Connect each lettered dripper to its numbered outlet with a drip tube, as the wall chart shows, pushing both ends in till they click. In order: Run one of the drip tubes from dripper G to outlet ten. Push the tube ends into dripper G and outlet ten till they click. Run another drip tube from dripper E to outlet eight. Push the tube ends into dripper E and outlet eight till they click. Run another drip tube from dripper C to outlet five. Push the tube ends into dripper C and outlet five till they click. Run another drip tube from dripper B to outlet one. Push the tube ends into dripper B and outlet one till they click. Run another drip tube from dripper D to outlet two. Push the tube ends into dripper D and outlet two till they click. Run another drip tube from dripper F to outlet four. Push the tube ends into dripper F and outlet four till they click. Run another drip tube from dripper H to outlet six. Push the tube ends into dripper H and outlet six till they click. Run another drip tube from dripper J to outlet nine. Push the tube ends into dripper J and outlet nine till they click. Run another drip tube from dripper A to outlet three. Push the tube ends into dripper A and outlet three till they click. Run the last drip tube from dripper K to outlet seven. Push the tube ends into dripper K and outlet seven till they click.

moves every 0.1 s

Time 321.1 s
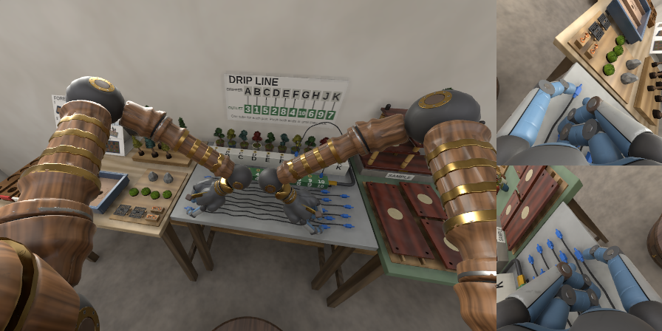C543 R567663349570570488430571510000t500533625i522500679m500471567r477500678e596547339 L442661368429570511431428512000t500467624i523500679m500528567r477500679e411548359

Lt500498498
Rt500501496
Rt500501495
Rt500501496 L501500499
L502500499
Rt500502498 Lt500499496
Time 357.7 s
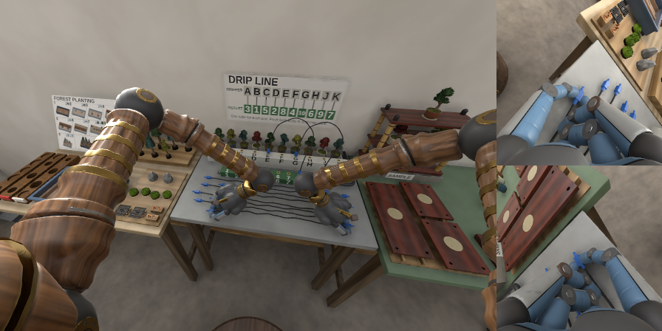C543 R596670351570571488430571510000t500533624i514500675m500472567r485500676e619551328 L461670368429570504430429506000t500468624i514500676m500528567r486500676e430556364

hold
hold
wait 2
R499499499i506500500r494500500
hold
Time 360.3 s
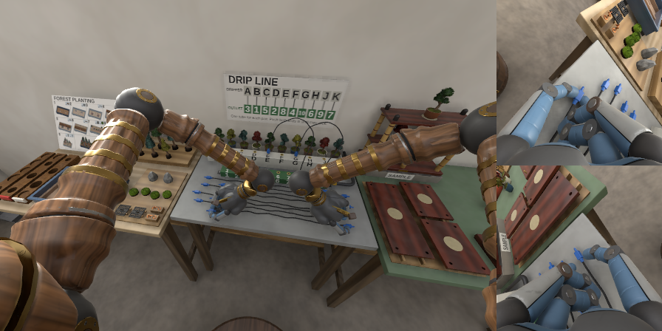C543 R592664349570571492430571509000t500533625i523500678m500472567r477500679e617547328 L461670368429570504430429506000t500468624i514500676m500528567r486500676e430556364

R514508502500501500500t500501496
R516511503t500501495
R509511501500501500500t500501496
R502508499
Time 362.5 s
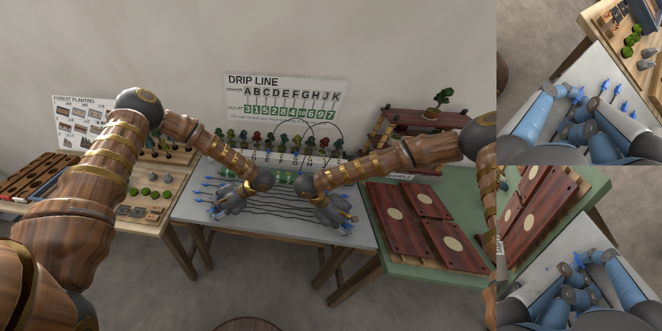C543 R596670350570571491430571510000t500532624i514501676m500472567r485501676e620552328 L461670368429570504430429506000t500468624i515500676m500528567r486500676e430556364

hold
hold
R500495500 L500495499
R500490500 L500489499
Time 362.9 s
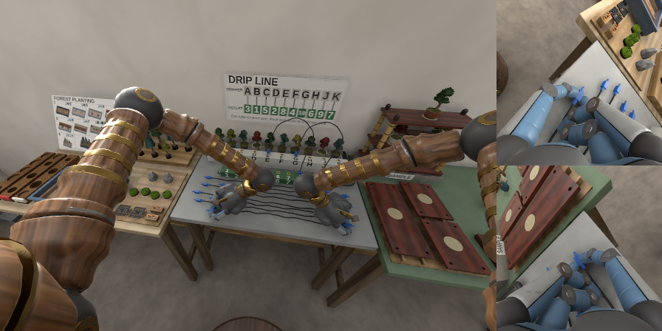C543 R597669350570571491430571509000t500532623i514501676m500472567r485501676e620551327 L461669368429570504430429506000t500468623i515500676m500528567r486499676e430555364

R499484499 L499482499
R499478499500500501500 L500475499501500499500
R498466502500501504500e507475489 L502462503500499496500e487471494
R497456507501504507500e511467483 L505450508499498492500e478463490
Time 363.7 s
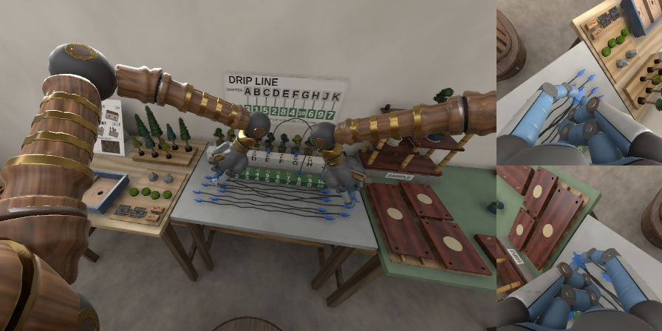C543 R594637361551584479423555533000t500532623i514501676m500472567r485501676e628532316 L468632382448585497415448497000t500468623i515500676m500528567r486499676e415532356

R498460533504520510500e503493494 L515455546501491487500e492491494
R498464534505520509500e500497499 L514458549501491488500e498496498
R500466536506520508500e499499501 L512462552502491488500e503500501
R503469537507519508500e498501502 L511465554503491488500e506503503
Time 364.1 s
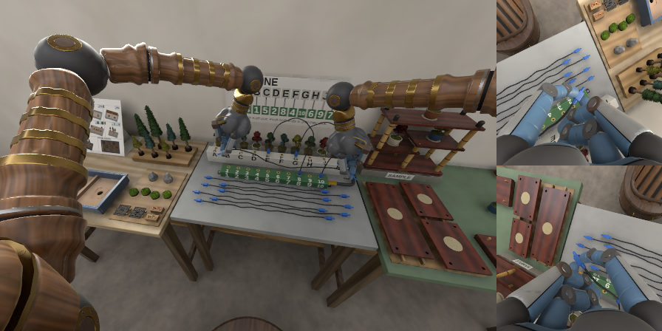C543 R592621376531591473431541559000t500532624i514501676m500472567r485501676e629528313 L475615403465593492408464484000t500468624i515500676m500528567r486499676e413528354

R506472537508519507500e497503503 L510468556503492487500e510507505
R507475538508520507500e496505505 L508471557504492487500e514510508
R507478539509520507500e496506507 L507476558505490487500e517513508
R504481540510521506500e494507508 L506479559506490487500e521515510
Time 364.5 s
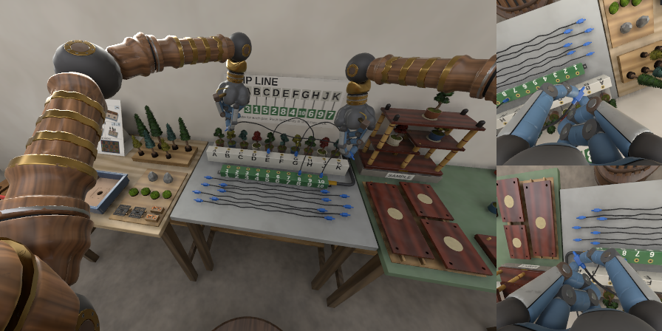C543 R595611394513597478449526582000t500532624i514501676m500472567r485501676e628529314 L479603429485599493406483469000t500468624i515500676m500528567r486499676e418531356

R495486540510524505500e487508514 L505483559507489486500e522518510
R482490541509526503500 L504488557508488484500e520519509
R466495539506527501500 L502494549510488483500e507516506
R452499534503527499500 L499499538511487484500
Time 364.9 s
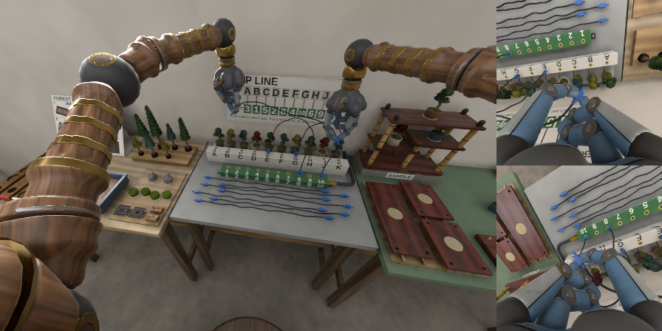C543 R584608412502599484485516597000t500532623i514501676m500472567r485501676e619531322 L482599452508600503412509453000t500468623i515500676m500528567r486499676e424537359

R441501524501526499500 L496502523511487485500
R436504514502524499500e461508523 L494506509511489485500
R437511506507515499500e474501513 L493512498511493485500
R438517501513505499500e486498506 L493518492510498486500
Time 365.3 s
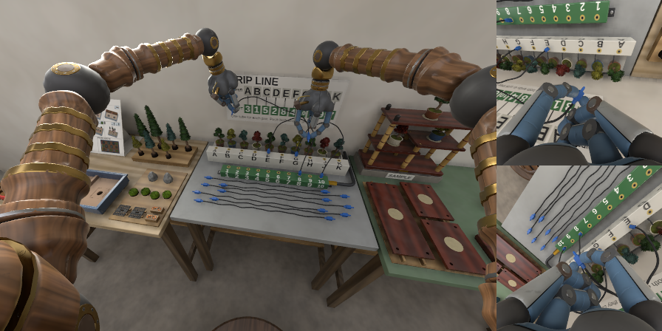C543 R558611418499599490513510599000t500532624i514501676m500472567r485501676e605533330 L481602456527594519424533445000t500468624i515500676m500528567r486499676e407540355

R444524496518500498500e497494499 L495525487509500487500
R449529493521499497500e506501497 L495529484509500488500
R452534489524499498500e508505498 L495535479509500488500
R451540485527499498500 L494540476509500487500
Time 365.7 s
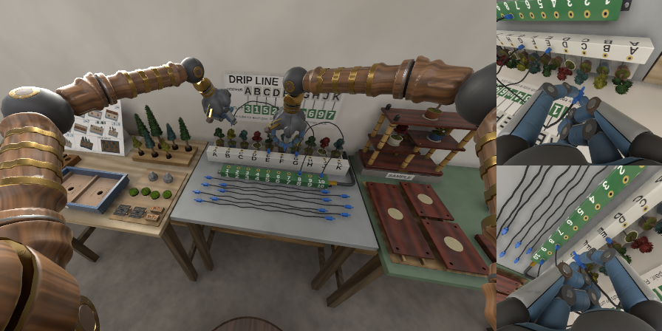C543 R536625417504598522513478597000t500532623i514501676m500472567r485501676e606531330 L479615450542585531431553451000t500468623i515500676m500528567r486499676e385549348

R459540483527499498500 L495540476508500487500e459541478
R468536483524499498500 L495537479508500488500e467541480
R478533484522499498500 L497534482507500489500e473540482
R487532487522498498500 L500531486505501492500
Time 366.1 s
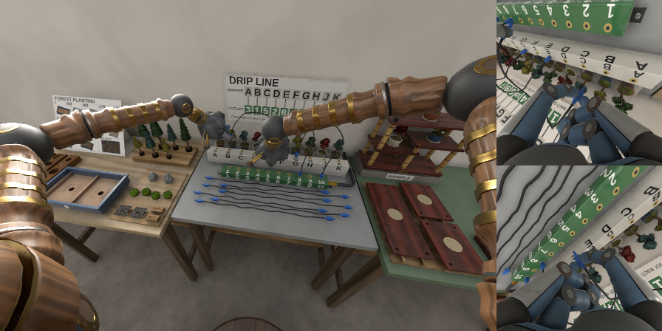C543 R524640413508584554511446583000t500532624i514501676m500472567r485501676e601530332 L477631442555573540441569457000t500468624i515500676m500528567r486499676e369565338

R494531490523498498500 L501529491504501494500
R498527496519499499500 L506525498503500496500
R498525501511499499500e493529511 L513525505e512520509
R500521506505499499500e493521508 L518521511e520513516
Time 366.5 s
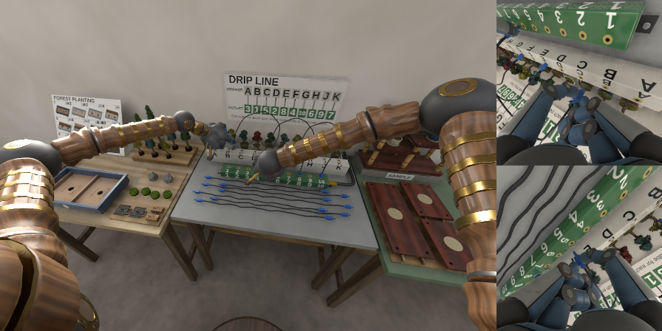C543 R523651414509570571509428569000t500532624i514501676m500472567r485501676e599541336 L481642443559569542444573460000t500468623i515500676m500528567r486499676e368576337

R502514508e496515505 L520514512
R502509507e499511503 L518508510
R501505505e499507502 L514504509
R501503503e498506502 L510503506
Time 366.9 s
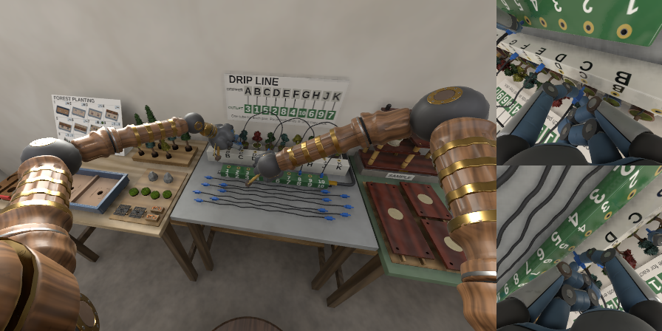C543 R523655417509569571508428569000t500532624i514501676m500472567r485501676e597545337 L488646448559569542444572460000t500468624i515500676m500528567r486499676e376579342

hold
hold
hold
L501498499
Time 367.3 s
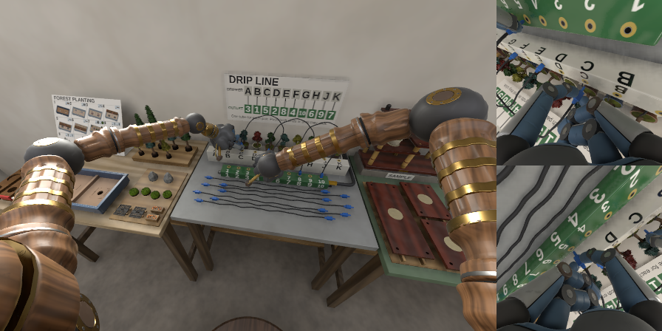C543 R523655418509569572508428569000t500532624i514501676m500472567r485501676e597546338 L488646449559569542444572460000t500468624i515500676m500528567r486499676e377579343

hold
hold
R502499499 L502498499
hold
hold
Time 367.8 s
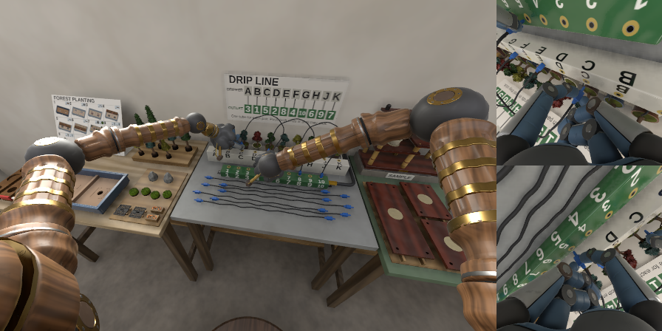C543 R524655418509569572508428569000t500532623i514501676m500472567r485501676e597546337 L489646449559569542444572460000t500468623i515500676m500528567r486499676e377579343

hold
hold
hold
hold
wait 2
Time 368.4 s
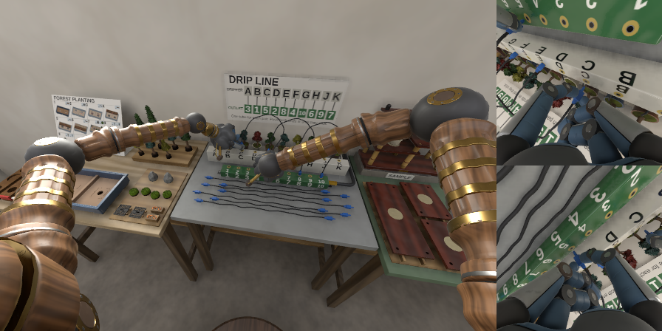C543 R524655418509569572508428569000t500532623i514501676m500472567r485501676e597546337 L489646449559569542444572460000t500468623i515500676m500528567r486499676e377579343

hold
R501503499 L503504498
R501505500501500500500 L504509498500500499500
R501505500 L504508499
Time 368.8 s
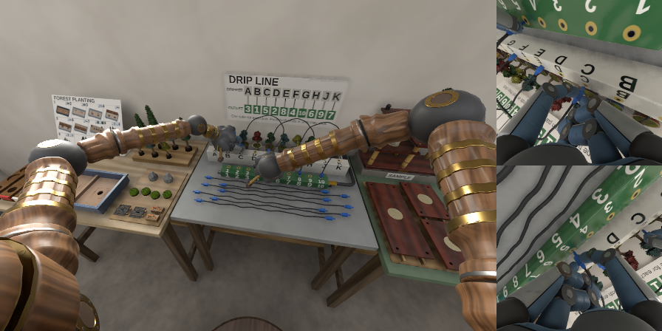C543 R524657418509569572508427568000t500532624i514501676m500472567r485501676e597547338 L490649449559569542445573459000t500468624i515500676m500528567r486499676e377581344

R501504499 L502504499
R501504498 L501503498
R501504498 L501503498
L501502499
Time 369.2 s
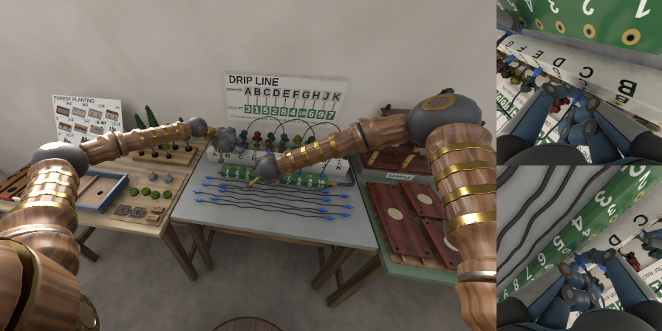C543 R524658418509569572508427568000t500532623i514502676m500472567r485501676e598549338 L490651449560568542445573460000t500468623i514499676m500528567r486498676e378583344

L501501499
hold
hold
hold
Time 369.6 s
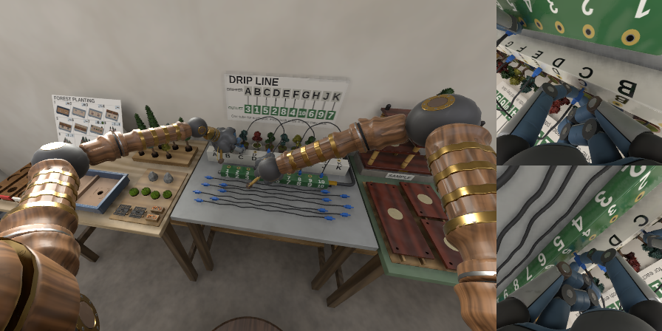C543 R524659418509569572508427568000t500532624i514502676m500472567r485501676e598549338 L490651449560568542445573460000t500468624i514499676m500528567r486498676e378583344

R500501498 L500500498499500500500
R500501498500500499500 L499501498498500500500
R500502498e495501502 L500502499
R501503499e495502502 L501503499
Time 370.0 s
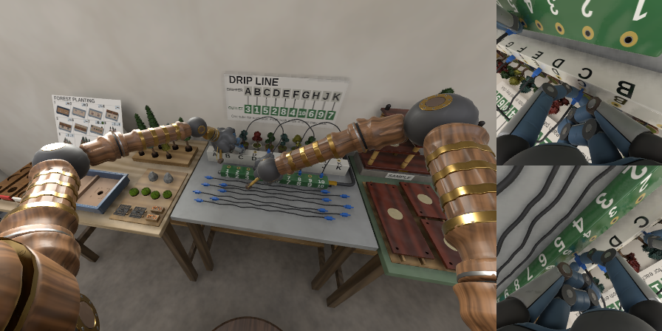C543 R524659418510568572508427568000t500532624i514502676m500472567r486502676e597549339 L489651449560569541445572458000t500468623i514498676m500528567r486497676e378583344

R501504499 L501504499
R501504499 L501504499
L501501499
R501498499 L501497499
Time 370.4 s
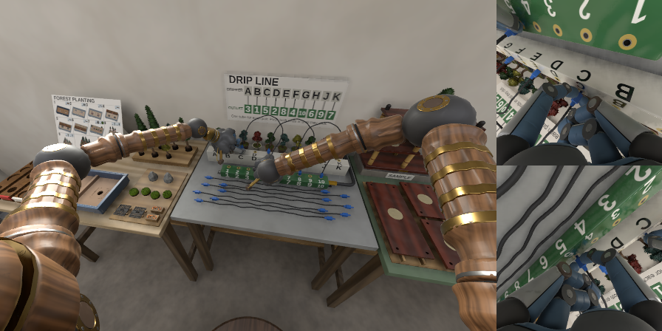C543 R524660417510569572508427568000t500532624i514501676m500472567r486502676e596550339 L489652449560569541445572458000t500468624i514499676m500528567r486498676e378584343

hold
hold
hold
hold
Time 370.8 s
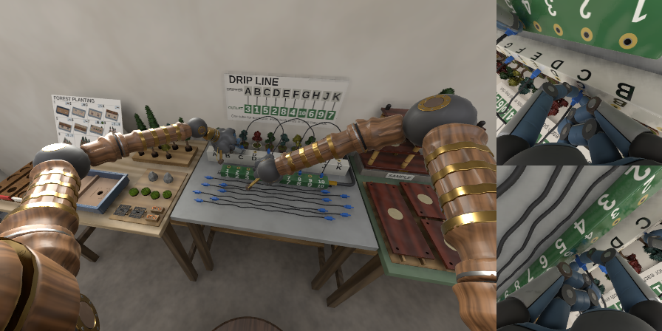C543 R524660417510569572508427568000t500532624i514501676m500472567r485501676e596549339 L489652448560569541445572458000t500468624i514500676m500528567r486499676e378584343

L500498498
hold
L499498498
hold
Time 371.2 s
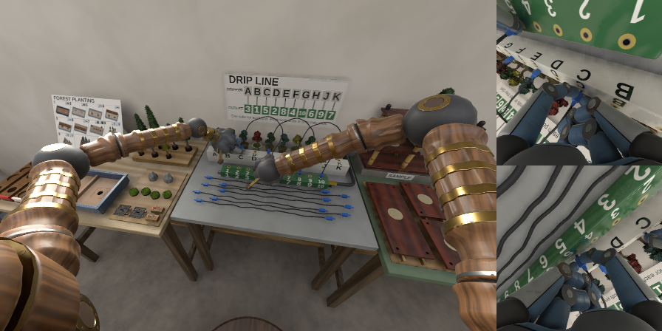C543 R524660417510569572508427568000t500532623i514501676m500472567r485501676e596549338 L489652448560569541445572458000t500468623i514500676m500528567r486499676e378584343

hold
hold
hold
hold
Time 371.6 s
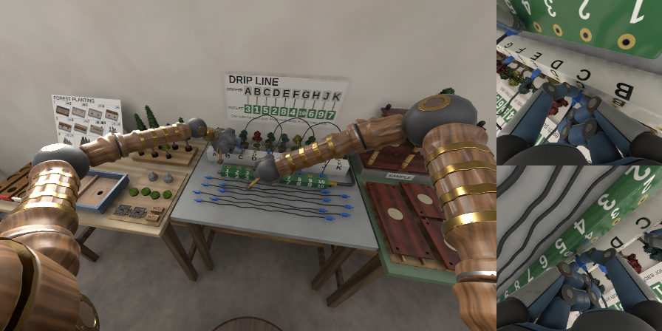C543 R524660417510569572508427568000t500532624i514501676m500472567r485501676e596549338 L489652448560569541445572458000t500468624i514500676m500528567r486499676e378584343

hold
hold
hold
Lt500499495i506500500r494500500
hold
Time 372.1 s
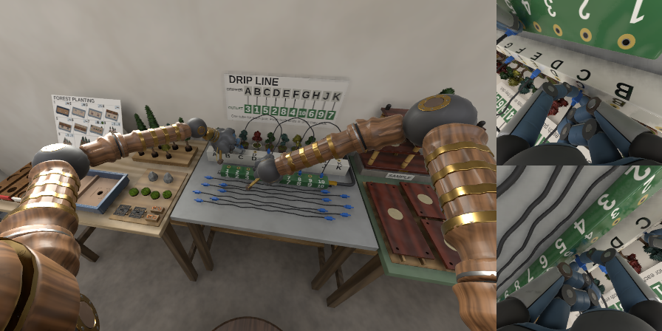C543 R524660417510569572508427568000t500532623i514501676m500472567r485501676e596549338 L489652448560569541445572458000t500468623i515500676m500528567r485499676e378584343

Li506500500
Lt500498496i506500500r494500500
Lt500498497i504500502r496501502
Lt500498498i502500502r498501502
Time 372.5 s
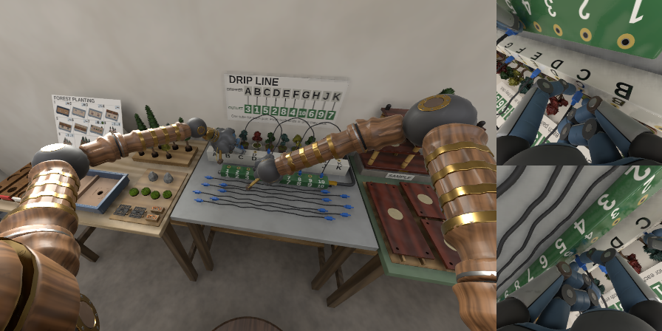C543 R524660417510569572508427568000t500532624i514501676m500472567r485501676e596549339 L489652448560569541445572458000t500468624i523500676m500528567r478499676e378584343

Li499500501r500501502
Li499500501
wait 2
Ri506500500r494500500 Lt500499496
Rt500502497 Lt500499495
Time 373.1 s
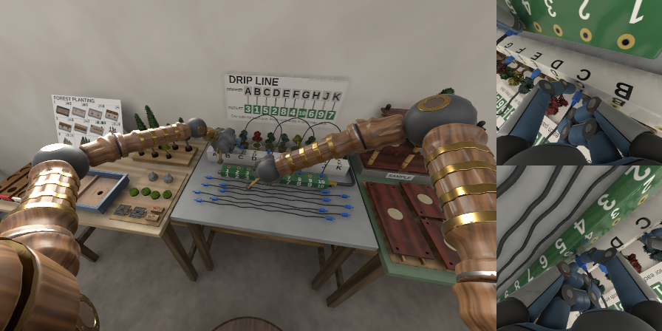C543 R524660417510569572508427568000t500532624i516501675m500472567r483501675e596549339 L489652448560569541445572458000t500467624i523500678m500528567r477500678e378584343

Rt500502498i506500500r494500500 Lt500499496
Rt500502497i506500501r494500501 Lt500498497
Rt500501495i504500502r496499502
Rt500501495r499499502 Lt500498497
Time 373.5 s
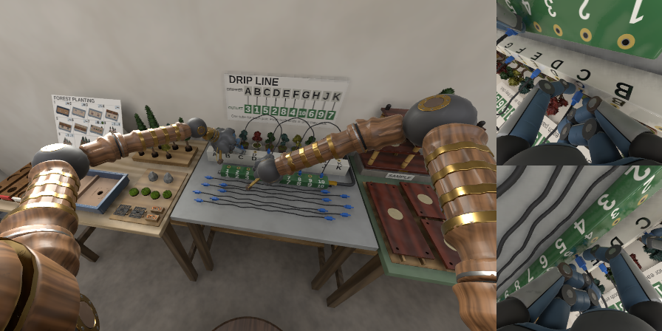C543 R524660417510569572508427568000t500532623i523501677m500472567r476500677e596549339 L489652448560569541445572458000t500467625i523500678m500528567r477500678e378584343

Rt500501495i500499502
Rr501500501
hold
Rt500502496 Lt500499496
Rt500502497 Lt500499495
Rt500502497 Lt500499496
R501497499t500502498 L502497499
R501489502498500501500t500502497 L504487500500500502500t500498497e506489506
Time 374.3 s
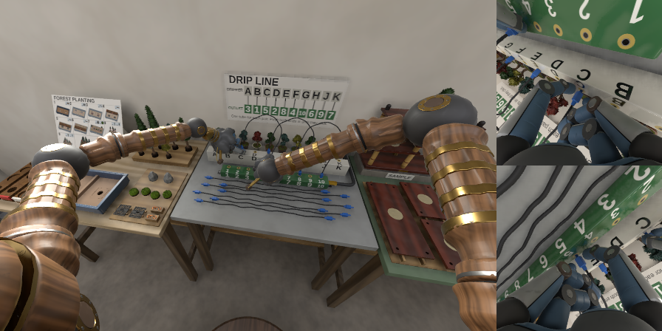C543 R524660417510569572508427568000t500533625i523500678m500472567r477500678e596549338 L489652448560569541445572458000t500468624i523500678m500528567r477500678e378584343

R502481505497500502500 L505479501501500503500t500498497e507480508
R502485503 L504483501e506487506
Le505501503
Rt500501496 L501499499
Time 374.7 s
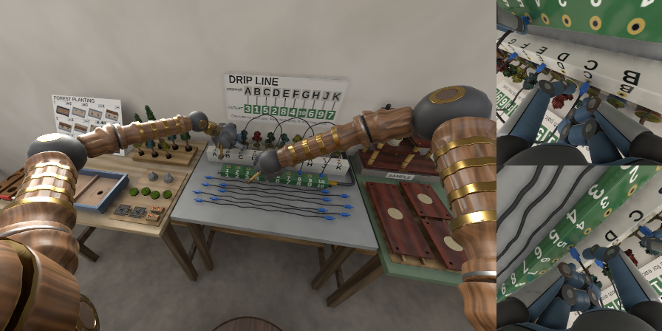C543 R524655419509571570509429570000t500533625i523500678m500472567r477500678e597545337 L490646449558570542443571459000t500467625i523500678m500528567r477500678e379578345

R500499500t500501495 Lt500499496
Rt500501496 Li494500500r506500500
hold
Rt500502497 Li494500500r506500500
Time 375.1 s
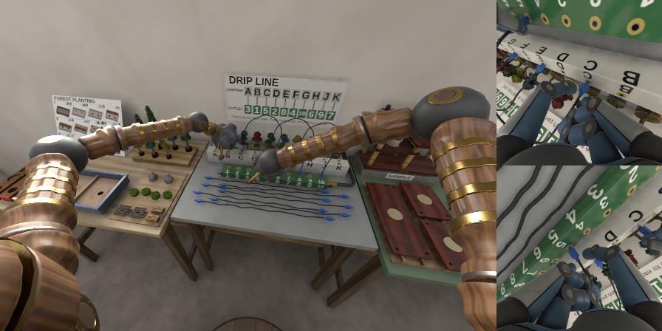C543 R524655419509571570509429570000t500533624i523500678m500472567r477500678e598545337 L490647449558570541443571459000t500467624i519500679m500528567r481500679e379578345

Rt500502498 Lt500498497i493500499r507500498
Li492500498r508500497
Li491500497r508500497
Rt500501496 Li491500496r508500497
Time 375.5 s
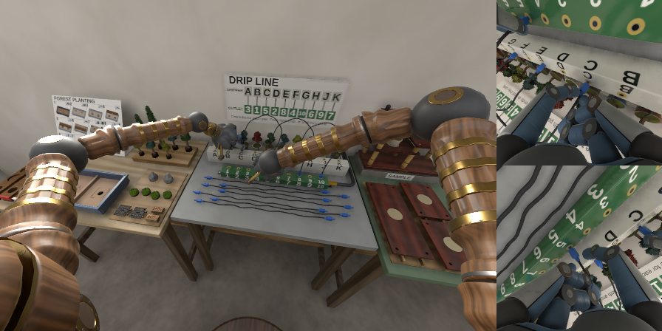C543 R524655419509571570509429570000t500533625i523500678m500472567r477500678e598545337 L490647449558570541443571459000t500467625i511500678m500528567r488500677e379578345

Rt500501495 Li489500494r508500497
Lt500499496r509500495
Lr511500494
Rt500501497 Lt500499497r512500493
Rt500502497
Rt500502497 Lr512500493
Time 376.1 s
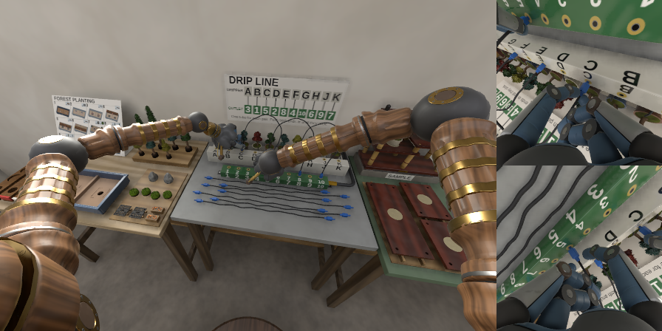C543 R524655419509571570509429570000t500533625i523500678m500472567r477500678e598545337 L490647449558570541443571459000t500467624i511500678m500528567r489500677e379578345

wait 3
Rt500501496 L501499499
hold
hold
Ri494500500r506500500
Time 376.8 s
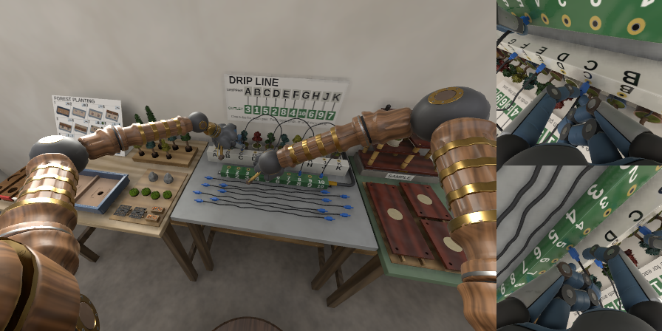C543 R524655419509571570509429570000t500533624i523500678m500472567r477500678e598545337 L490647449558570541443571459000t500468624i511500678m500528567r489500677e379578345

Rt500502497
Ri494500500r506500500
Ri493500498r507500499
Rt500501497i492500497r508500498
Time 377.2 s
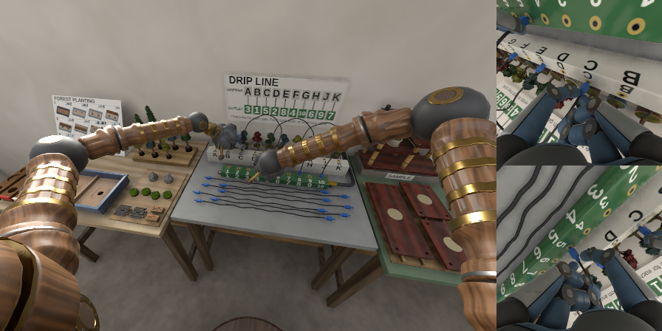C543 R524655419509571570509429570000t500533625i515500678m500472567r484500679e598545337 L490647449558570541443571459000t500467625i511500678m500527567r489500677e379578345

Ri492500497r509500496
Rt500501496i492500497r510500495
Rt500501495i492501497r510500494
Rt500501496i491501496
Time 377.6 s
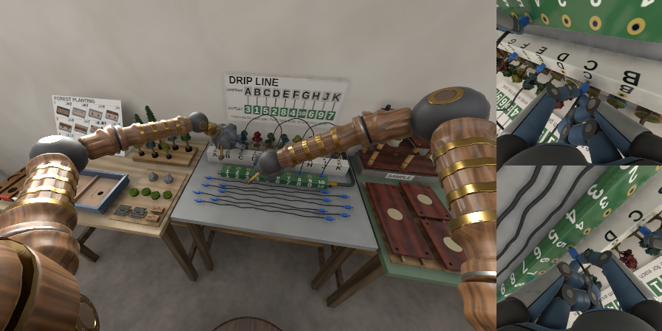C543 R524655419509571570509429570000t500532624i510500677m500472567r488500678e598545337 L490647449558570541443571459000t500467624i511500678m500527567r489500677e379578345

Rt500502497i490501494
Rt500502498i488501493
Rt500502497
R501500499t500501495i488501493 L501500499
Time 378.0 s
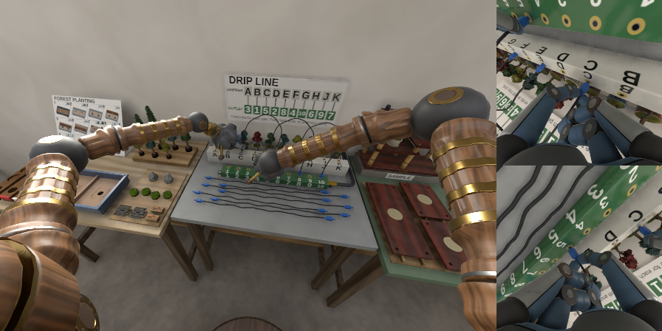C543 R524655419509571570509429570000t500533625i510500677m500472567r488500678e598545337 L490647449558570541443571459000t500467625i511500678m500527567r489500677e379578345

R500504498 L500504499
R500509498 L500509499
R500512498 L499512498
R501513498 L500514498
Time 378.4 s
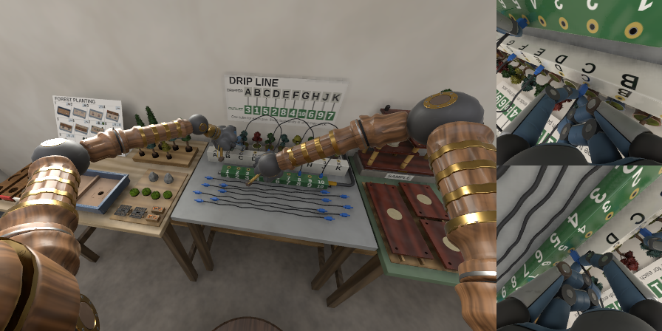C543 R523657420509570571509429570000t500532624i509506676m500472567r488506677e597548339 L490649450558570542443572459000t500467624i511496677m500527567r489496677e379581345

R501514498t500502498i489492494 L500514499499500501500
R501515498t500502497i489491493 L500513499
R501512498499500500500t500501495i488491493 L500514498499500502500r511509494
R502513498t500501495i488491493 L500514498r511509494
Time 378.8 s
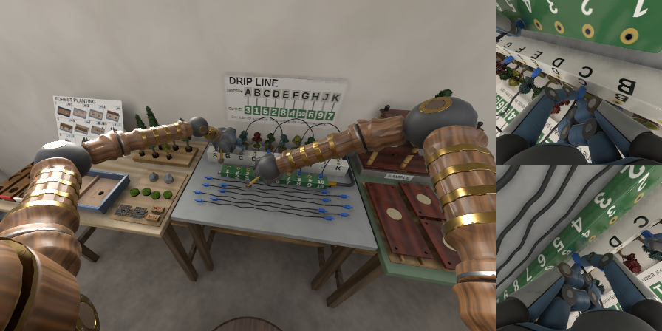C543 R523660419509570571509428569000t500532623i509507676m500472567r487508677e597551340 L490651450558570542443571459000t500467625i511492677m500527567r489492677e379583346

Ri488491493 L500513499r512509493
Ri488491493 Lt500499495r512509493
Lr512509493
hold
R502510500 L501510499
